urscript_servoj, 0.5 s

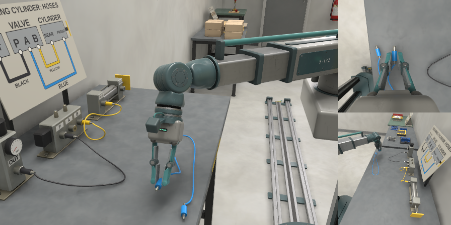R joints -44 90 87 103 18 -73 -48, 519 547 77, 1 42 -91, 100 -2 0, 13. Torso joints 639. Camera 347 1111 490, 24 -89 -39, -97 -26 0
servoj([-0.7674, 1.5775, 0.087, 0.103, 0.3180, -1.2754, -0.8335])
rq_move(222)
set_torso([0.639])

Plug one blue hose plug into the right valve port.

servoj([-0.6732, 1.6017, 0.082, 0.098, 0.2058, -1.2095, -0.5054])
rq_move(255)
